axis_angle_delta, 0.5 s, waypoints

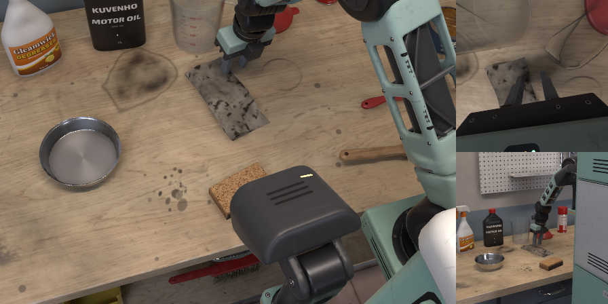R 735 49 21, 12 12 -99, 23 -97 -9, 34. Camera 33 357 952, 46 -21 -86, -30 -95 7

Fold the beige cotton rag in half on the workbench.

position: 0.7 -0.4 0.1; rotation: 0.00 0.71 -0.70 0.4
